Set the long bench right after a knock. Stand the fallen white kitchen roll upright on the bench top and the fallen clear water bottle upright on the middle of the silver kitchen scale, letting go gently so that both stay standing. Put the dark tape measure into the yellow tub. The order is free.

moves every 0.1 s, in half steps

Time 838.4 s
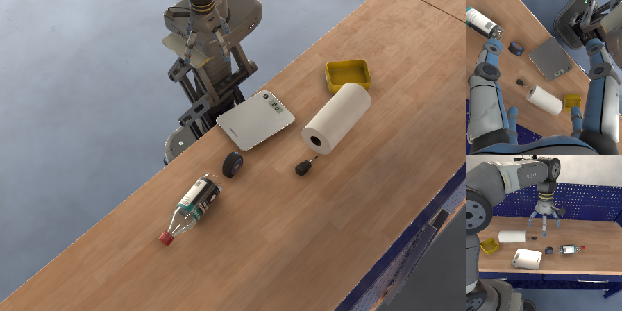C556 R468750506500600500570500571126t500427623i572500623m500572623r428500623e463706573

R497498501
R497502501
R499514502e500516500
R499530502e500534500
R499544502e500548500
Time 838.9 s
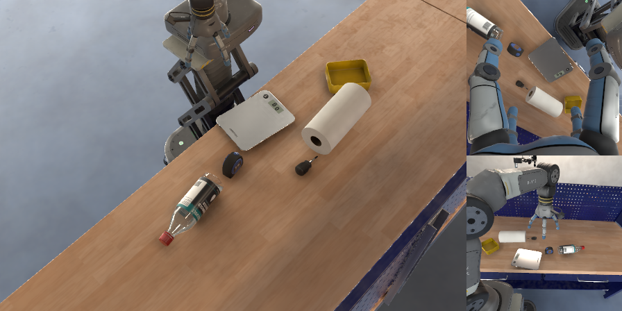C556 R468754506500600500570500571126t500427623i572500623m500572623r428500623e463709573

R497550501e499546502
R497548501e499542502
R498540499e500540500
R500536500e500540500
R499538502e500540500
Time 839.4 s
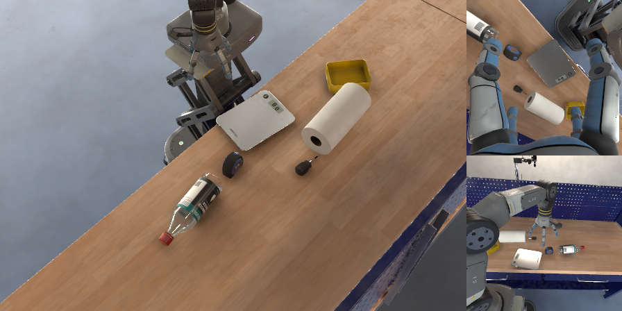C556 R468768506500600500570500571126t500427623i572500623m500572623r428500623e463720573

R497538501e500542500
R497536501e500542500
R497536501e500542500
R499530502e501542498
R499516502e501532498
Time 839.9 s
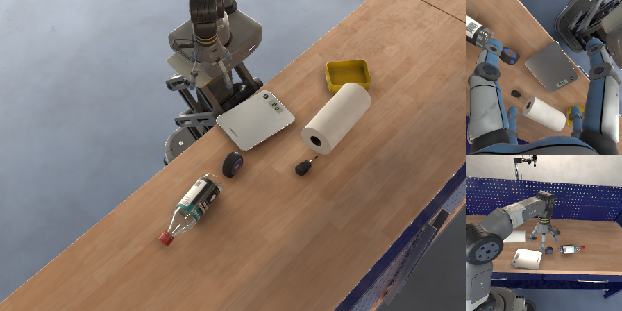C556 R468778506500600500570500571126t500427623i572500623m500572623r428500623e463732573

hold
R498498499
hold
hold
hold
R502508482500508500500t500505500i495500500m500495500r505500500
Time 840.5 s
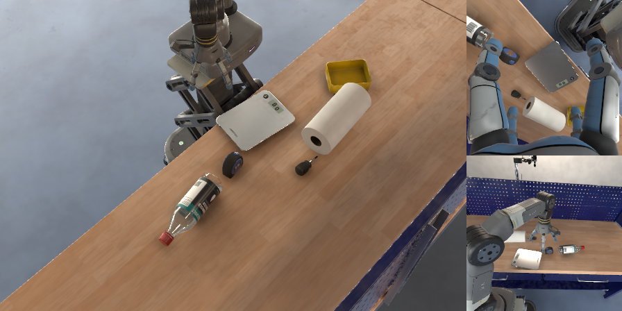C556 R468777506500600500570500571126t500427623i572500623m500572623r428500623e463733573

R507518458500516500500t500511500i489500500m500489500r511500500
R515532435502524501500t500507502i493500502m500493502r507500502
R519544424502530501500t500514502i479500503m500479503r521500503
R521560423502534501500t500506499i493500499m500493499r507500499
R522570425502536501500t500505498i494500498m500494498r506500498
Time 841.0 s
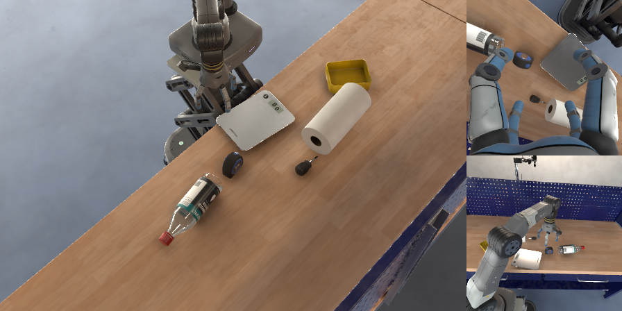C556 R472787489499600502585500553098t500443625i554500626m500554626r446500626e466745555

R522576432500534500500t500503498i497500497m500497497r503500497
R522580438500534500500t500506500i492500499m500492499r508500499
R521578448498532499500t500508500i496500500m500496500r504500500
R520576458496528499500t500508500i495500500m500495500r505500500
R514560469494518498500t500503500i490500500m500490500r510500500
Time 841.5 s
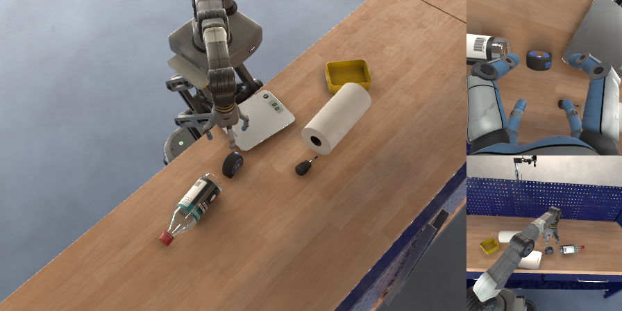C556 R478807475500600503596500527086t500450623i549500623m500549623r451500623e469765539

R509544480494512500500t500514498i473500495m500473495r527500495
R504524489t500501500i499500500m500499500r501500500
Rt500501500i503500500m500503500r497500500
Rt500495500i513500501m500513501r487500501
Rt500498500i507500500m500507500r493500500
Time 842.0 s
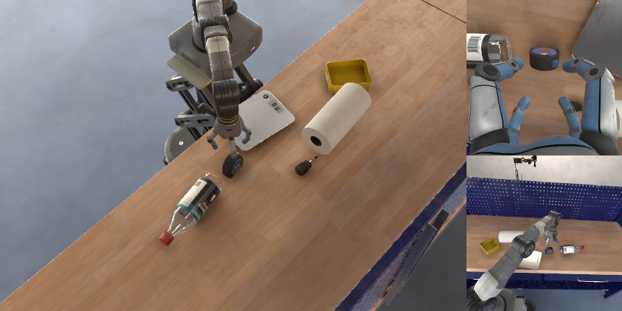C556 R479815470500600500598500520071t500456623i540500623m500540623r460500623e470768537

hold
hold
R497496503
hold
hold
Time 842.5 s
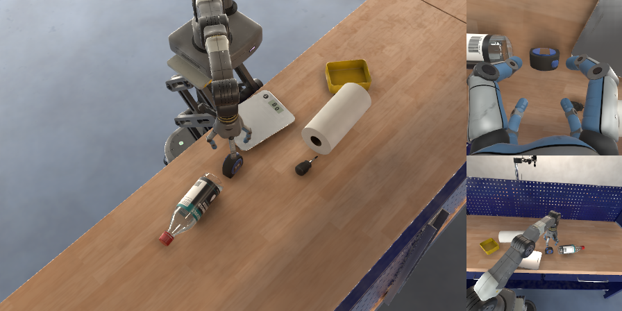C556 R479815471500600500598500520078t500454623i545500623m500545623r455500623e470768538

hold
R499510502
R499524504498502499500
R498548506498504499500
R496566505
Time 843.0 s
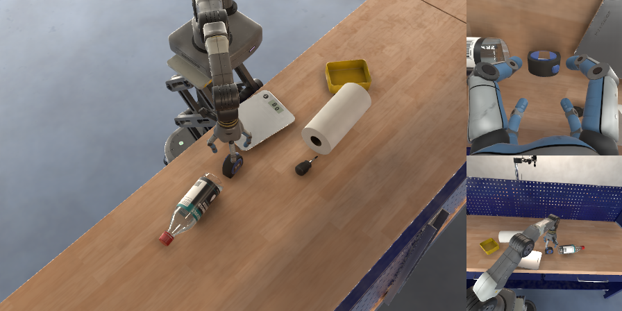C556 R479823471500600499598500519078t500454623i545500623m500545623r455500623e470765539

R497574503501502498500
R499570502
R499554502
R499538502
R499518502
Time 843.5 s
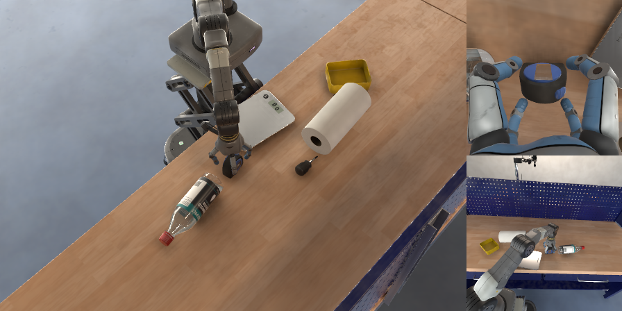C556 R479838471501600500598499518078t500454623i545500623m500545623r455500623e470767538

R499504502
hold
Rt500506500i494500500m500494500r506500500
Rt500512500i488500500m500488500r512500500
Rt500512500i488500500m500488500r512500500
Rt500512500i488500500m500488500r512500500
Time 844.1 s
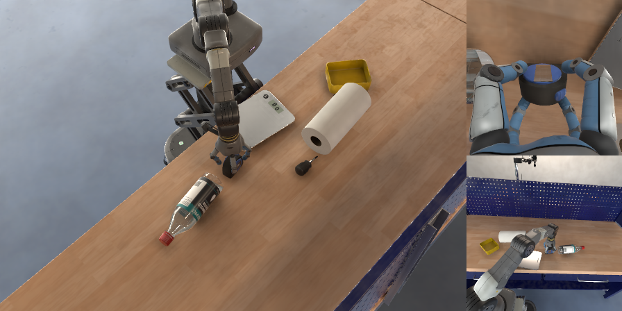C556 R479838471501600500598499518063t500462623i538500623m500538623r462500623e470767538

Rt500512500i488500500m500495500r512500500
Rt500512500i488500500m500503500r512500500
Rt500503500r499500500
Rt500508496i490500496m500485496r513500495
Rt500516492i481500490m500469488r526500488
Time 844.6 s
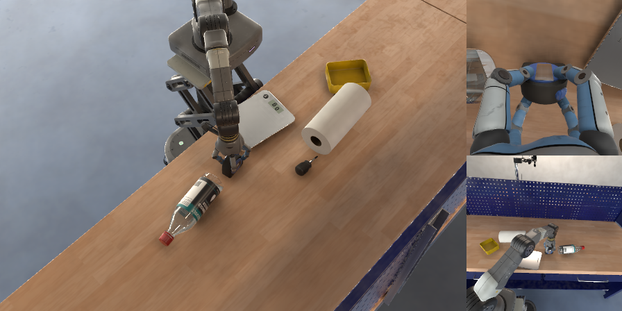C556 R479838471501600500598499518048t500473624i525500623m500534623r469500624e470767538

Rt500522488i474501484m500462481r535501481
R497494501i474501485m499466483r533501483
R497482503t500521490i474501486m499467484r532501484
R499470504i474501486m499467484r531501484
R499462504i474501486m499467484r531501484
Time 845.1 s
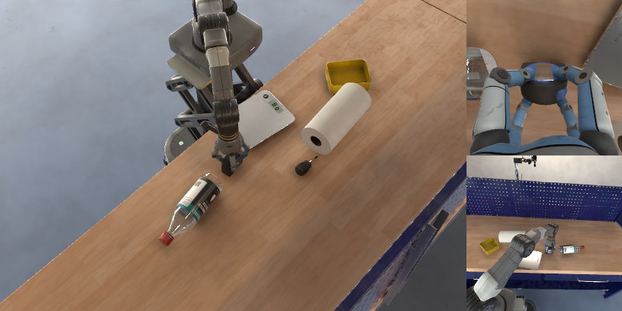C556 R479836471501600500598499518043t500474622i525500622m500531622r471500623e469766538

R499456504
R499452504i474501486m499467484r532501484
R499454504i474501486m498467484r532501484
R499472504i474502486m498467484r531502484
R499488504t500520490i474502486m498467484r531502484
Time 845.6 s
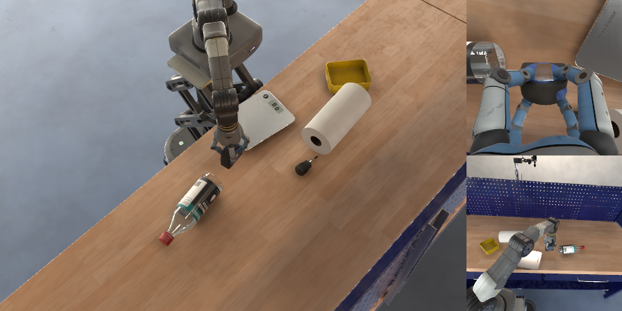C556 R479826472501600500598499518043t500474622i525500622m500531622r471500623e469764540

Ri474502486m498467484r531502484
Ri474502486m498467484r531502484
R501494504i474502486m498467484r532502484
R507484517500492500500i474502486m497467484r532502484
R517474533500484500500i474502486m497467484r531502484
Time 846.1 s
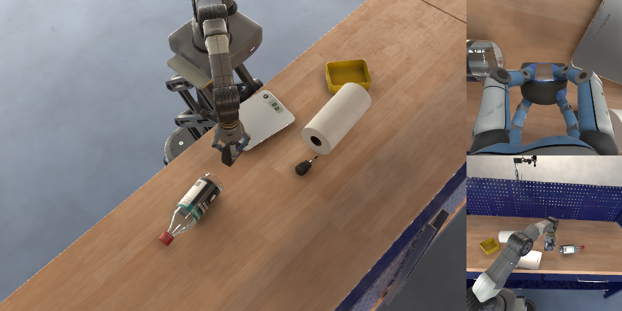C556 R480824474501600500598499522043t500474622i525500622m500531622r471500623e470761541

R531470554499480502500i474502486m497467484r531502484
R546472572500480500500i474503486m497467484r531503484
R557474582500480500500i474503486m497467484r532503484
R565476584500482500500i474503486m497467484r532503484
R569480584500484500500i475503486m497467484r531503484
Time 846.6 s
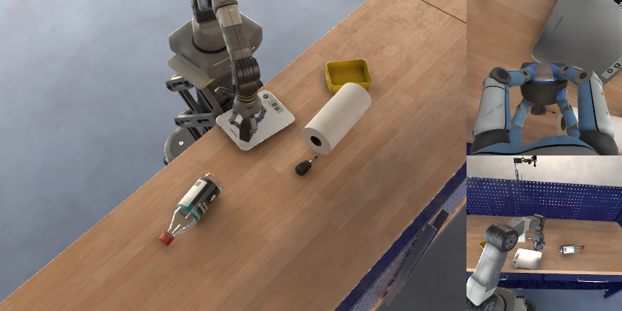C556 R493819491500600499593500537043t500474622i525500622m500531622r471500623e474745556

R572482582500486500500i475503486m497467484r531503484
R573486581502486501500i475503486m496467484r531503484
R575488579503486499500i475503486m496467484r531503484
R576490577501486498500i475503487m496467484r531503484
R578492576500488500500i475503487m496467484r531503484
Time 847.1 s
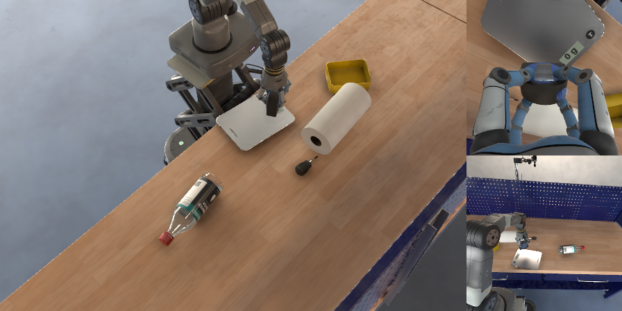C556 R513816513500600499587500549043t500474622i525500622m500531622r471500622e479738569

R579494574502488501500i475503487m496467484r531503484
R581496573503488499500i475503487m496468484r531503484
R584498572501488498500i475503487m496468484r531503484
R586500570501490498500t499519491i475503487m496468484r531503484
R586502566i475503487m496467484r531503484
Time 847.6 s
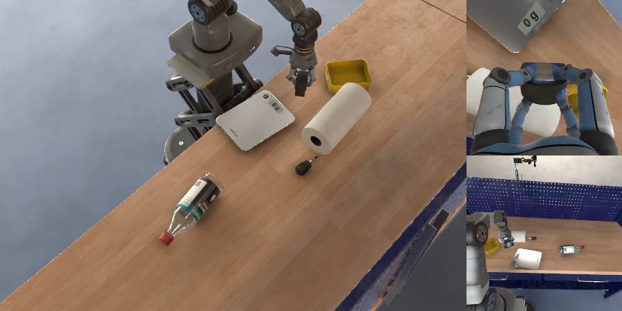C556 R538816534500600499581501559043t500474622i525500622m500531622r471500622e487737576

R586504564500498500500i476504487m496467484r531503484
R587508562i476504487m496468484r531503484
R586512558i476504488m496468485r531504484
R584516553i476504488m495468485r531504484
R583520550i476504487m495468484r531504484
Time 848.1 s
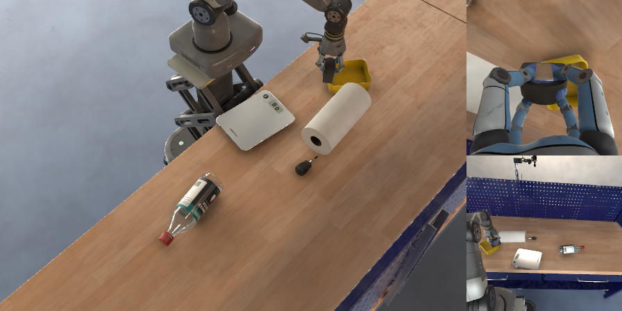C556 R562820550499600499581501559043t500474622i525500622m500531622r471500622e501744579

R575524541i476504487m495468484r531504484
R567526534t499519491i476504488m495468485r531504484
R555532526t499519491i476504488m495468485r531504484
R542536518t499519491i476504488m495468484r531504484
R528538511t499519491i476504488m495468484r531504484
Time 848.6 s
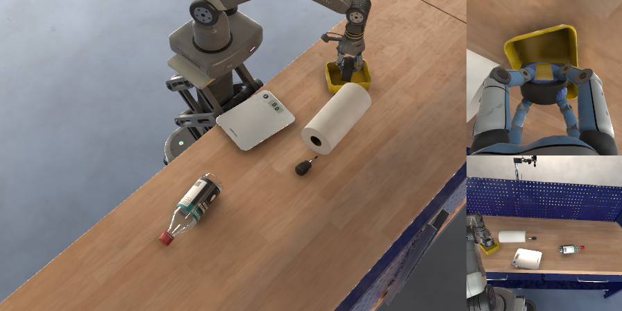C556 R578830558499600499581501559043t500474622i525500622m500531622r471500622e514757581

R515536505t499519491i477504488m495468484r531504484
R504528501t499519491i477504488m495468484r531504484
R498522499501500498500t499519491i477504488m495468484r531504484
R496516501t499519491i477504488m495468484r531504484
R496510501t499519491i477504488m495468484r531504484
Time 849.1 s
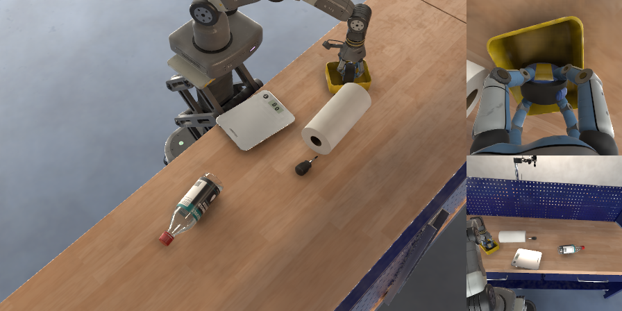C556 R579837558500600499581500559043t500474622i525500622m500531622r471500622e517761580

Rt499518491i477504488m495468484r531504483
Ri477505489m495468485r531504484
Rt499518492i477505489m494468485r531504484
Rt499519492i477505489m494468485r531504484
R498496499t499518492i477505489m494468485r531504484
Rt499518492i477505489m494468485r531504484
Rt499519492i477505489m494468484r531504484
Rt499518492i478505489m494468484r531505484
R497498501t499516493i481502491m496471487r527502487
Rt500507497i491502497m498487496r512502496
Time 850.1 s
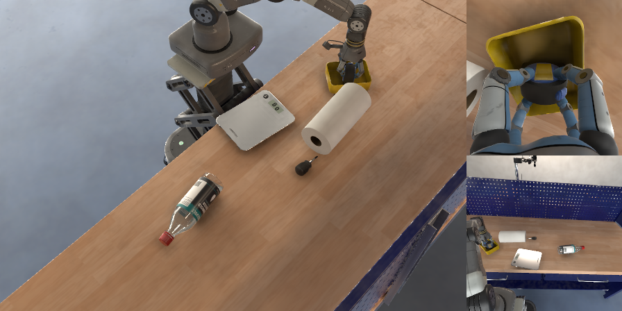C556 R579838558500600500581500559044t500473622i525500622m500531622r471500622e517761580

Rt500499500i501500500m500501500r499500500
Rt500497500i503500500m500503500r497500500
Rt500496500i504500500m500504500r496500500
Rt500488500i513500500m500510500r490500500
R496498499t500487500i514500500m500511500r489500500
Rt500492500i510500500m500507500r494500500
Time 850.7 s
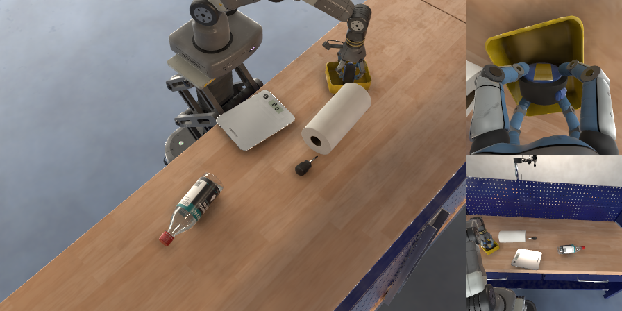C556 R579838558500600500581500559064t500462623i536500623m500540623r462500623e517761580

Rt500498500i504500500m500500501
Ri500500501
hold
Rr501500500
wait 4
R496496499
hold
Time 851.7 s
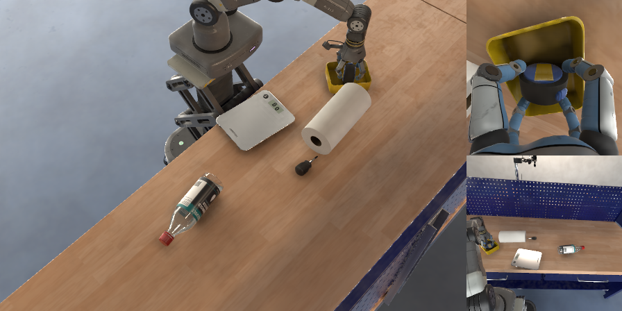C556 R579838558500600499581500559067t500460623i540500623m500540623r460500623e517761580

hold
hold
R497474501
R496450501
R490426497
R478414491
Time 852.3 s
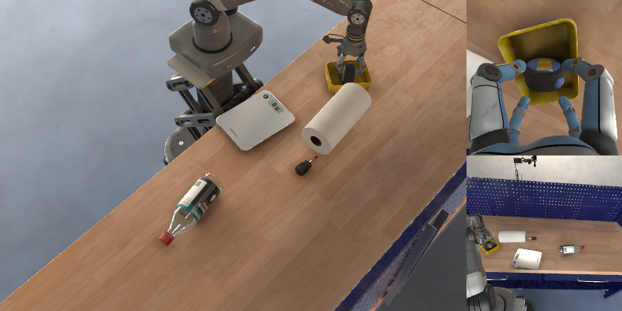C556 R579828558500600499581500559067t500460623i540500623m500540623r460500623e515758581

R448426479498502499500
R419446463496504499500t500496501i504500500m500504500r496500501
R404460454494508498500
R400468451490512497500t500495500i506500500m500506500r494500500
R402474447490512499500t500495500i506500500m500506500r495500500
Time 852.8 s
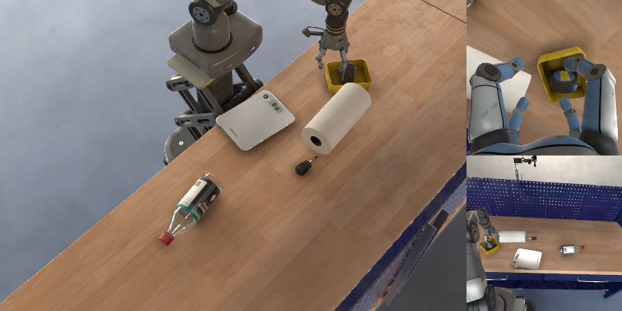C556 R559815548502600495584501554074t500456624i543500623m500543624r456500624e498741581

R405478444490512499500t500495500i506500500m500505500r495500500
R408480440490510499500t500494500i507500500m500507500r493500500
R408480440490510497500t500495500i506500500
R409482439492510498500t500493500i507500500m500507500r493500500
R407484436492510499500m500506500r494500500
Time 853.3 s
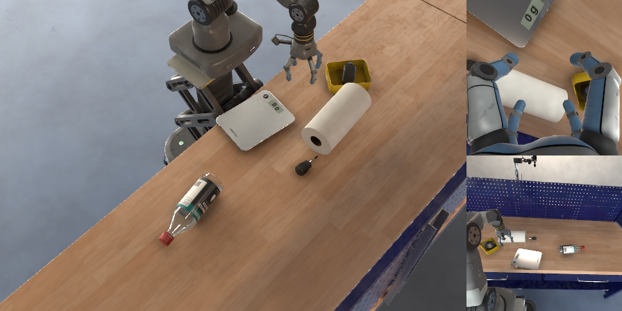C556 R534810532504599486589502546091t500448623i552500624m500552624r448500623e482733582

R409486437492510499500t500492500i508500500m500508500r492500500
R410488435492510499500t500495500i505500500m500505500r495500500
R410490433492510499500t500492499i508500499m500508499r492500499
R412490433492508498500t500496499i504500499m500504499r496500499
R413492432490508497500t500492500i509500500m500508500r492500500
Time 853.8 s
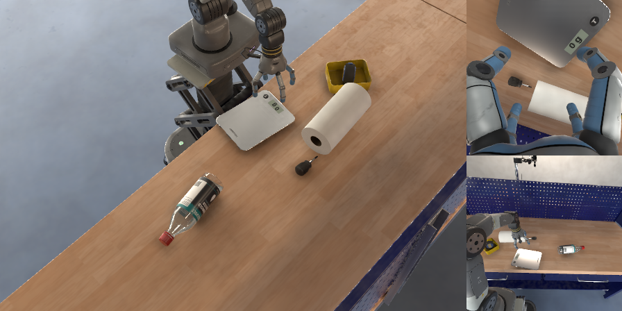C556 R513807516504598480592504538109t500438623i561500623m500561623r439500623e473731581

R414492430490508499500t500497500i504500500m500503500r497500500
R416494428492510499500t500492500i509500500m500509500r491500500
R417496426492510499500t500497500i503500500m500504500r496500500
R417498426492510499500t500495500i505500500m500506500r494500500
R417500425490510497500
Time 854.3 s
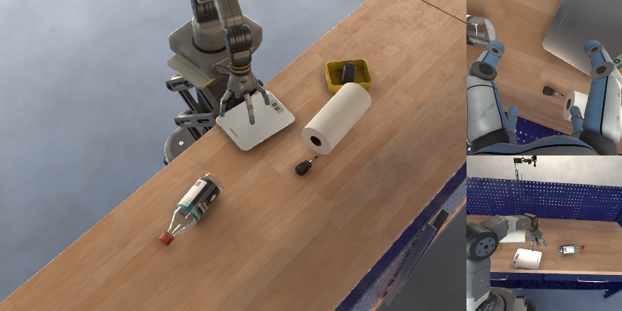C556 R490806496505596473595504531126t500430623i570500623m500570623r430500623e468733574

R420502423490510497500t500498500
R422504422490510499500
R424504423490510499500
R425506421490512497500
R426508419489514496500
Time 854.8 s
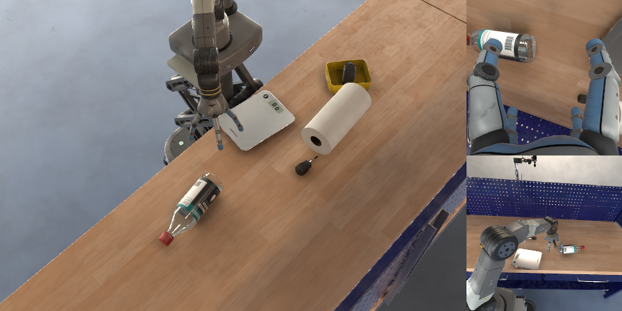C556 R467808473504593464598503520126t500427623i573500623m500573623r427500623e462740560

R430512418486514498500
R438518421484514497500
R446522428485516495500
R460526443487514496500
R475526460490510497500
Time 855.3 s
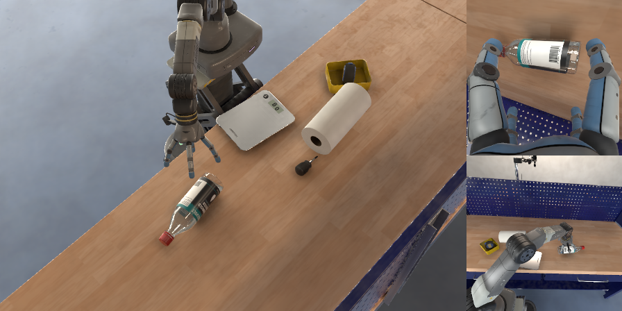C556 R452813453502588453600501507126t500427623i573500623m500573623r427500623e456753547

R490516478494506500500
hold
hold
R499496502
hold
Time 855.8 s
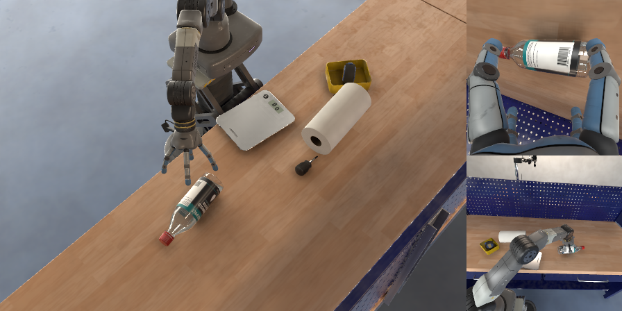C556 R450815449501587451600501504126t500427623i573500623m500573623r427500623e456755545

R499502502
R500516494
R502536486
R504554476
R503564472499500497500
